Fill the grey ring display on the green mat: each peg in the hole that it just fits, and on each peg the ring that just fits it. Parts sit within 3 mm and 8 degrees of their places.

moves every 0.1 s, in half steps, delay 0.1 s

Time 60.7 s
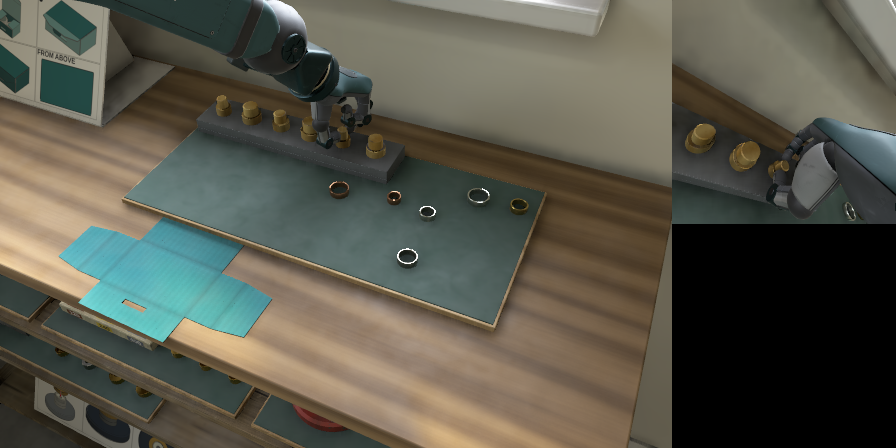C545 R494638423500600500572500569008t518529607i519561608m506545564e423536350

Rt499495500m500499507
Ri499503500m500500506
R505492497m500500505
R515480492500502500500
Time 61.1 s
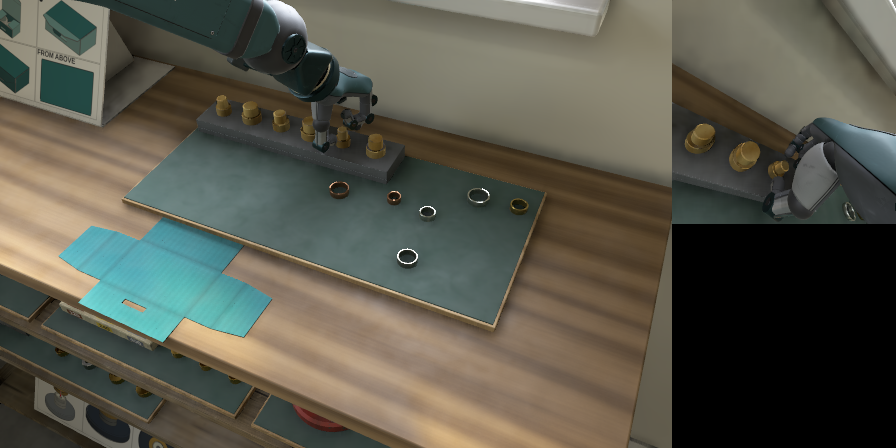C545 R494638423500600500572500569020t517522606i517571608m506543571e423536350

R535478482500506500500
R564486465500512500500
R586496453500516500500
R598500446500518500500
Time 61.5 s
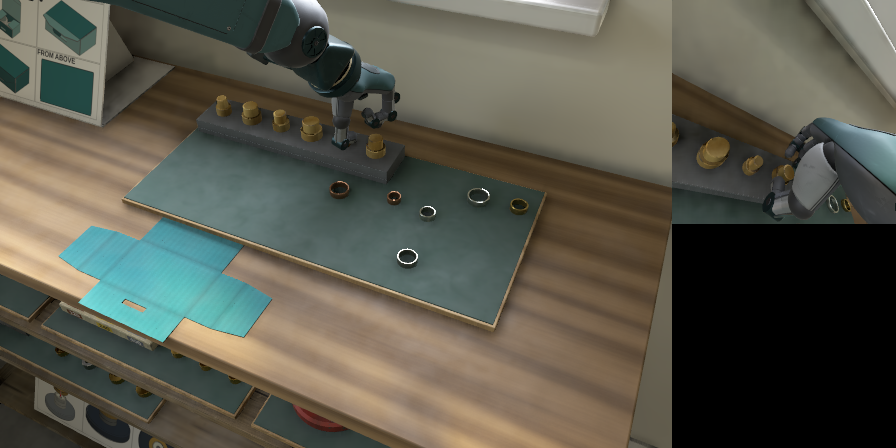C545 R504635418500600500576500565020t517523606i517571607m506543574e426536348

R602500443500518500500
R605500439500518500500
R605500439500516498500
R605500439500516498500
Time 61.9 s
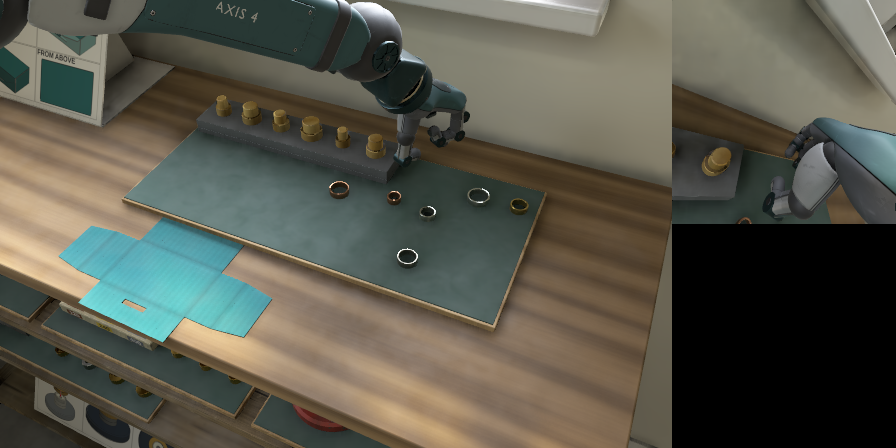C545 R524635407499600500584501555020t517523606i517571607m506543574e435543345

R601500439500516498500
R597500440500514498500
R579510451500512498500
R552524469
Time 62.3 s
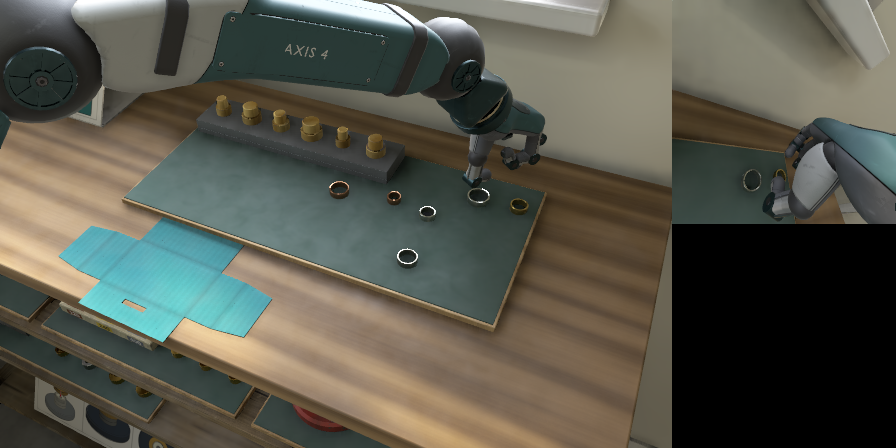C545 R544635395500600499589501546020t517523606i517571607m506543574e445554341

R527530485500504498500
R509524496
R501512498
hold
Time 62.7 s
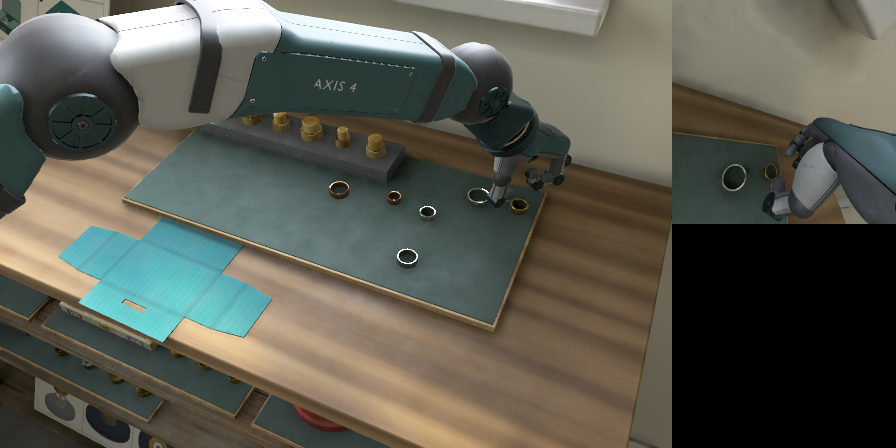C545 R549640393500600500590500544020t517523606i517571607m506543574e449561340

hold
R500502500500500500500
hold
R500506500
R500516502
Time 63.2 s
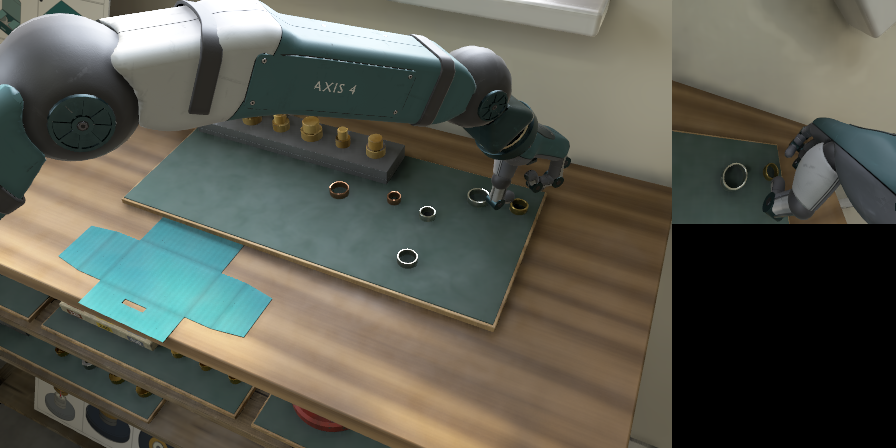C545 R549640393500600500590500544020t517523606i517571607m506543574e449561340

R499526502
R499530502
R500522500
R500514500
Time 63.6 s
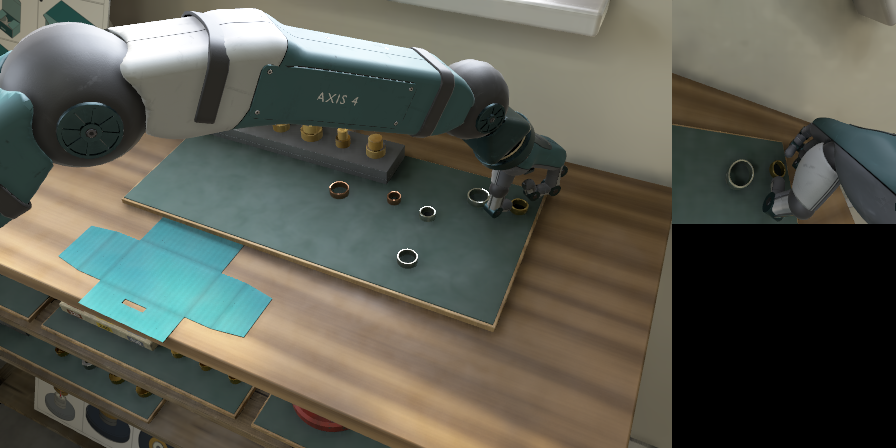C545 R549644393500600500590500544020t517523606i517571607m506543574e450563341

hold
R498502499
hold
R500500500
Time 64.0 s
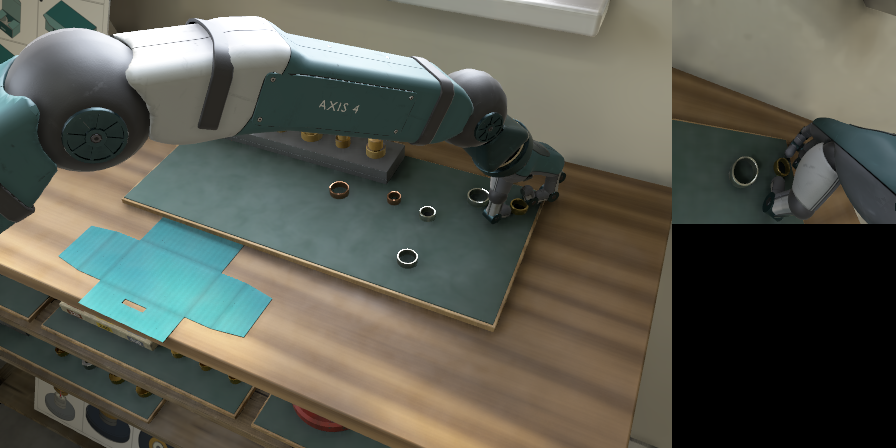C545 R549647393500600500590500544020t517523606i517571607m506543574e450564341

hold
hold
R500502500t501505500i501495500
hold
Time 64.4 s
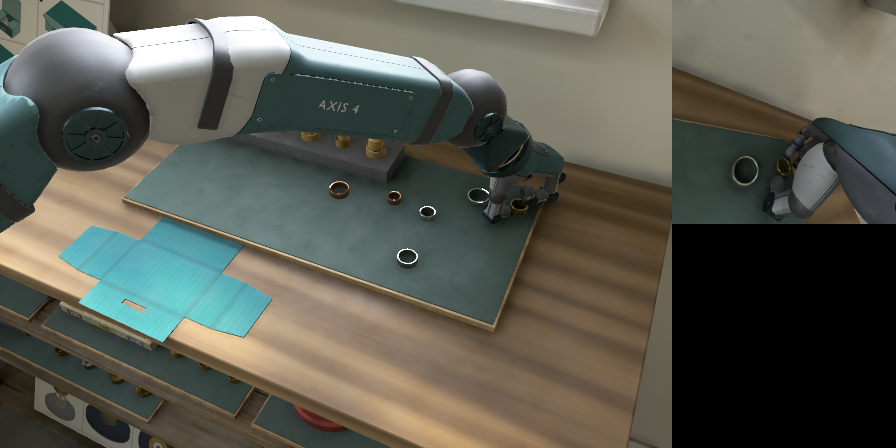C545 R549647393500600500590500544020t517523606i517571607m506543574e450564341

R500502500i500495500
Rt500502500i500495500
Ri500495500
Rt500502500i500495500
